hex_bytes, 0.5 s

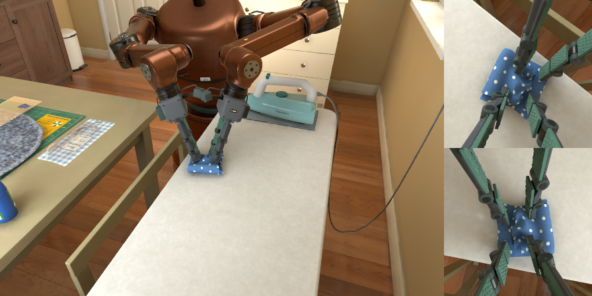R -82 569 768, 33 93 -17, 13 -23 -97, 32. L -20 567 763, -29 94 -17, -13 14 98, 33. Camera 1302, 0 59 81, 100 0 0

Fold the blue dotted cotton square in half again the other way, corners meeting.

82B7D76F584B7E08E6B6584281071874680688CB5E
